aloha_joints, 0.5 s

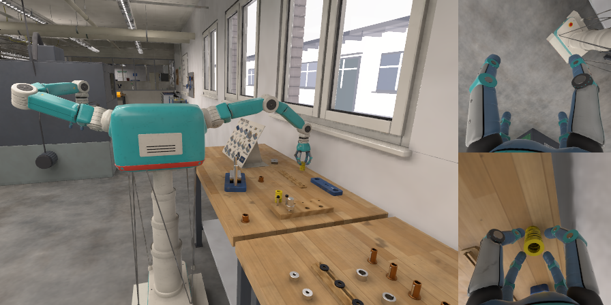R joints 56 109 -140 56 -8 50 -115, 51 -844 51, -1 -5 -100, -86 -51 3, 46, tips 0 -30 123, 30 0 123, 0 30 123, -30 0 123. L joints 67 109 -45 129 -62 95 -48, 290 401 278, 0 0 -100, 0 -100 0, 126, tips 0 73 123, 73 0 123, 0 -73 123, -73 0 123. Torso joints 498. Base. Camera -1337 8 529, 93 -25 -26, -26 -97 1
[1.175, 1.904, -0.790, 2.250, -1.088, 1.654, -0.838, 1.00, 0.000, 0.073, 0.123, 0.073, 0.000, 0.123, 0.000, -0.073, 0.123, -0.073, 0.000, 0.123, 0.986, 1.903, -2.448, 0.969, -0.138, 0.871, -2.010, 0.36, 0.000, -0.030, 0.123, 0.030, 0.000, 0.123, 0.000, 0.030, 0.123, -0.030, 0.000, 0.123, 0.498, 0.000, 0.000, 0.000]

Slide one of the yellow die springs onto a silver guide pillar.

[1.175, 1.904, -0.790, 2.250, -1.088, 1.654, -0.838, 1.00, 0.000, 0.073, 0.123, 0.073, 0.000, 0.123, 0.000, -0.073, 0.123, -0.073, 0.000, 0.123, 0.987, 1.904, -2.448, 0.970, -0.139, 0.872, -2.010, 0.23, 0.000, -0.020, 0.123, 0.022, 0.000, 0.123, 0.000, 0.022, 0.123, -0.022, 0.000, 0.123, 0.498, 0.000, 0.000, 0.000]
